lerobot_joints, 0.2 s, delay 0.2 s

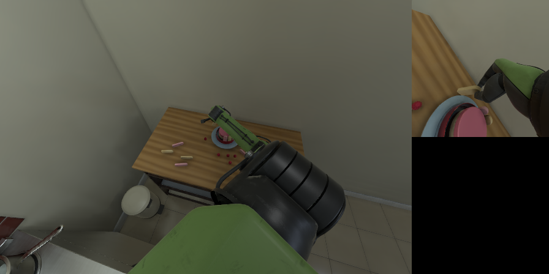R joints 7 37 82 -61 37, 501 -520 1028, -3 -27 -96, 80 -59 14, 2, tips 15 33 125, 17 57 125, 7 44 68, -10 41 60. Torso joints 944. Base. Camera 102 -50 1689, 42 -39 -82, -68 -73 0
{"j1.pos": 7.5, "j2.pos": 37.4, "j3.pos": 82.0, "j4.pos": -60.8, "j5.pos": 37.4, "grip.pos": 2, "thumb_x.pos": 14.6, "thumb_y.pos": 33.4, "thumb_z.pos": 124.6, "index_x.pos": 16.6, "index_y.pos": 56.7, "index_z.pos": 125.5, "middle_x.pos": 6.7, "middle_y.pos": 44.2, "middle_z.pos": 68.0, "ring_x.pos": -10.3, "ring_y.pos": 41.4, "ring_z.pos": 60.5, "t1.pos": 944.1, "forward.pos": 0.0, "left.pos": 0.0, "turn_left.pos": 0.0}

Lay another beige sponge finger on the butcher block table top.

{"j1.pos": 12.3, "j2.pos": 28.2, "j3.pos": 70.2, "j4.pos": -48.5, "j5.pos": 56.6, "grip.pos": 0, "thumb_x.pos": 15.6, "thumb_y.pos": 38.4, "thumb_z.pos": 123.1, "index_x.pos": 17.1, "index_y.pos": 52.4, "index_z.pos": 124.1, "middle_x.pos": 6.6, "middle_y.pos": 44.1, "middle_z.pos": 68.5, "ring_x.pos": -10.3, "ring_y.pos": 41.5, "ring_z.pos": 60.5, "t1.pos": 944.2, "forward.pos": 0.0, "left.pos": 0.0, "turn_left.pos": 0.0}
